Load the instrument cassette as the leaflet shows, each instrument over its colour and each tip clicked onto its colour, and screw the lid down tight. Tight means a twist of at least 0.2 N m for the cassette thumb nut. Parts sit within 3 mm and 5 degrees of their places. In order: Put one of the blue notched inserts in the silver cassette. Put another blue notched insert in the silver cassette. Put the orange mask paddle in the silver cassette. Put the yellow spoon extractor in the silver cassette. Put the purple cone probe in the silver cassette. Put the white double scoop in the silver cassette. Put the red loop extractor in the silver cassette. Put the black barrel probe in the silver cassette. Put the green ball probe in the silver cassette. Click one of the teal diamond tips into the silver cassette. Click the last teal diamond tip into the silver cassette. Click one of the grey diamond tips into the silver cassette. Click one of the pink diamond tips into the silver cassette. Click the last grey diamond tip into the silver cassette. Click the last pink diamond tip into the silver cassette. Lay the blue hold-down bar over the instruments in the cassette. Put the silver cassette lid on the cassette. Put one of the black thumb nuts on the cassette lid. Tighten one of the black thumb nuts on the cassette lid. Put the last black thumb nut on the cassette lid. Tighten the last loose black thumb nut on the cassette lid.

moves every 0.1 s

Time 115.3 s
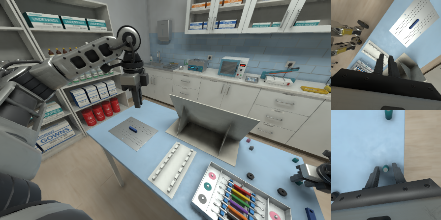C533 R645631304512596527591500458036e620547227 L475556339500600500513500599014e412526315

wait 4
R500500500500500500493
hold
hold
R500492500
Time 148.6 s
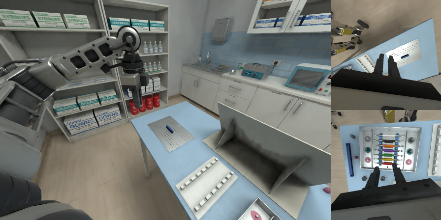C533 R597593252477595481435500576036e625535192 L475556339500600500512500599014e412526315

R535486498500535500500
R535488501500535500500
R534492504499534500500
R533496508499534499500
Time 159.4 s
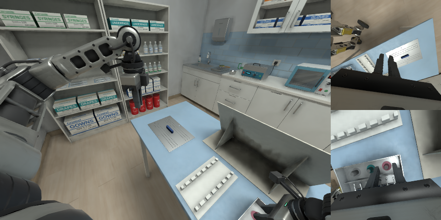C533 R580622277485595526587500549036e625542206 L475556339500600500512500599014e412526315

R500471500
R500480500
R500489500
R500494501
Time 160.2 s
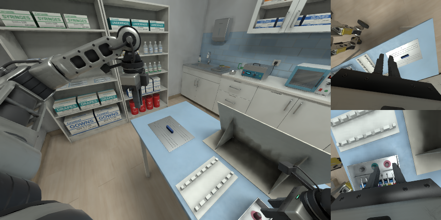C533 R580612277485595526587500549036e625539204 L475556339500600500512500599014e412526315

B499500489
B497500474
R501500499 L501500500 B495500459
R501500498 B494500446
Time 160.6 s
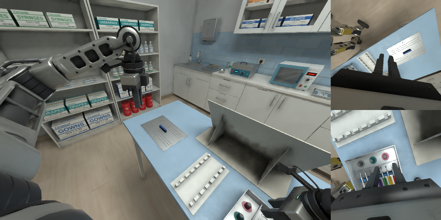C533 R581612276485596526587500549036e626539207 L475556340500600500512500599014e410526313

L501500500 B493500437
L501500500 B493501431
B492501429
R500500500 B492501430
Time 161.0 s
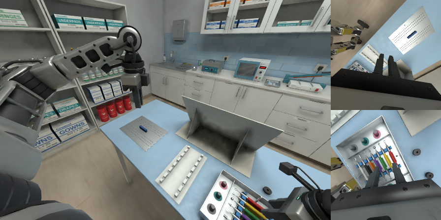C533 R581612276485595526587500549036e626539207 L475556340500600500512500599014e410526313

B493500434
B494500442
B495500453
B496500466
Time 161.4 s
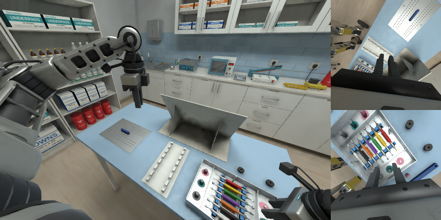C533 R581612276485595526587500549036e626539205 L475556340500600500512500599014e411526314

L499500500 B498500481
R499500501 L499500500
hold
L499500500
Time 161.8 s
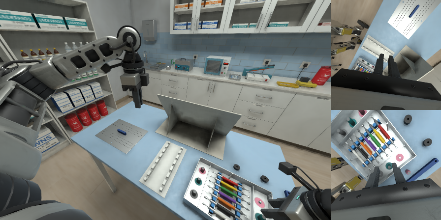C533 R580612276485595526587500549036e626539204 L475556339500600500512500599014e412526315

hold
hold
hold
hold
R504501491497501498500
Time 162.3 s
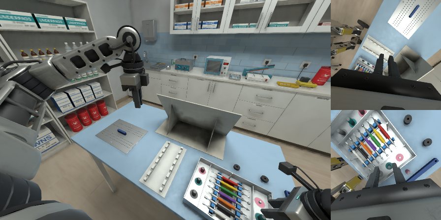C533 R581612276486596525587500549036e625539204 L475556339500600500512500599014e412526315

R508503480494501497500
R513507468491502495500
R518510459488503493500
R518513457487503493500
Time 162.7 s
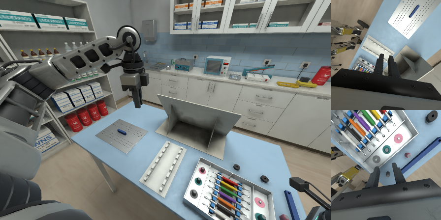C533 R587615261495599511589500546036e625538197 L475556339500600500512500599014e412526315

R516516462488502494500
R511517473492501496500
R506516484495501498500
R503511493
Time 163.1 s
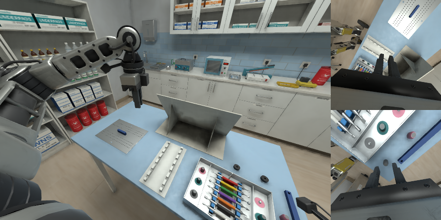C533 R591622251500600500590500544036e625540193 L475556339500600500512500599014e412526315

R501506498
R500502500
hold
hold
R499507500499500499500
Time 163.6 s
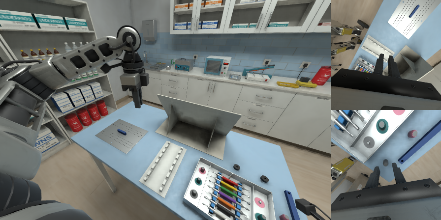C533 R591623251500600500590500544036e625540193 L475556339500600500512500599014e412526315

R499513501
R500515501
R500513500
R500510500
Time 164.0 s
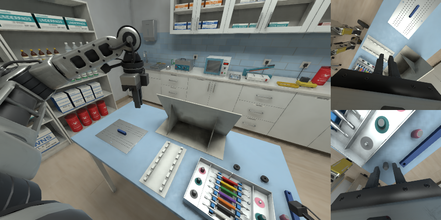C533 R591629251500600499590500544036e625542196 L475556339500600500512500599014e412526315

R500507500
R500505500
Re500498504
R500501500
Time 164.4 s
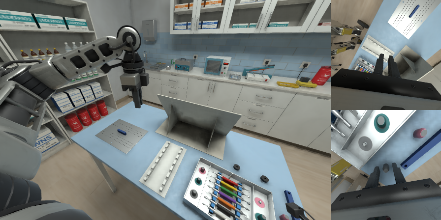C533 R591631251500600499590500544036e625543197 L475556339500600500512500599014e412526315

hold
hold
R500500500500500500475
hold
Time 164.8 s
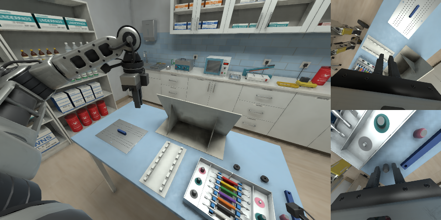C533 R591631251500600499590500544018e625542198 L475556339500600500512500599014e412526315

hold
hold
hold
R500500500500500500493
R500500500500500500504
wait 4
R500492500
R500482500
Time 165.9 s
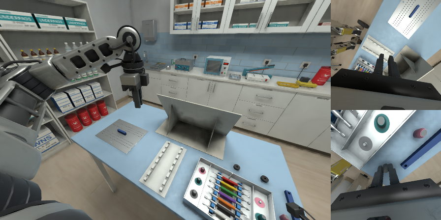C533 R591630251500600500590500544017e625542197 L475556339500600500512500599014e412526315

R499472501500499500500
R497467502500497500500
R492470506500492500500
R487478510500487500500
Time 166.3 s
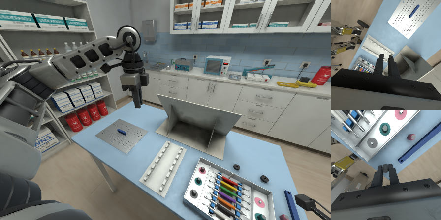C533 R589617252501600500587499549017e625538195 L475556339500600500512500599014e412526315

R481488515499481500500
R478496518499477500500
R478501518500477500500e499499535
R481504515500480501500
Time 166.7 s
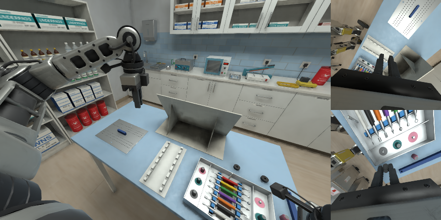C533 R580615259501600499568500574017e625538207 L475556339500600500512500599014e412526315

R486507511500485501500
R490509508500490500500
R495507504501495500500
R498504501
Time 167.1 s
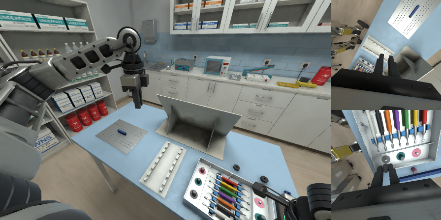C533 R576618263500600500554500584017e624540215 L475556339500600500512500599014e412526315

R500502500
hold
hold
hold
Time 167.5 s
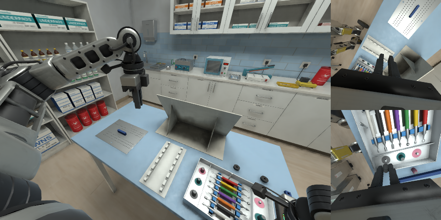C533 R576619263500600500554500584017e624540215 L475556339500600500512500599014e412526315

R500509500
R500517501
R500521500
R500520500
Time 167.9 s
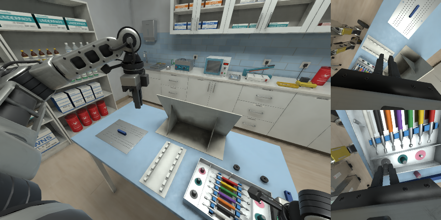C533 R576626263500600500555500584017e624543216 L475556339500600500512500599014e412526315

R500515500
R500510500
R500506500
R500503500
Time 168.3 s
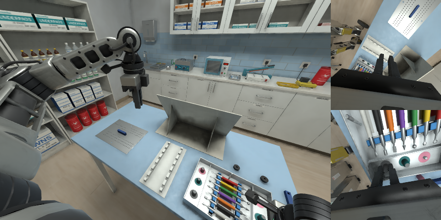C533 R576630263500600500555500584017e623546217 L475556339500600500512500599014e412526315

hold
hold
R500504500
R500507500
R500508500
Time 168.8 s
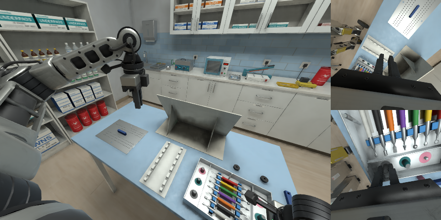C533 R576631263500600500555500584017e623546217 L475556339500600500512500599014e412526315

R500508500
hold
hold
R500504500
R500503500
R500502500
hold
hold
R500500500
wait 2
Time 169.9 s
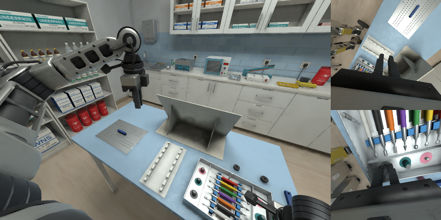C533 R576631263500600500555500584017e623546217 L475556339500600500512500599014e412526315

hold
R500500500500500500515
R500500500500500500508
hold
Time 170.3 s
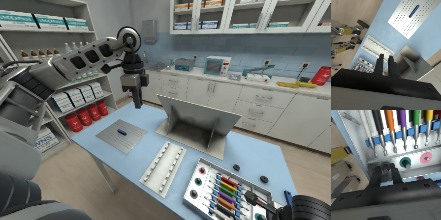C533 R576631263500600500555500584025e623547217 L475556339500600500512500599014e412526315

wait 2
R500501500
R500498500
R500491500
R501481501500500500511
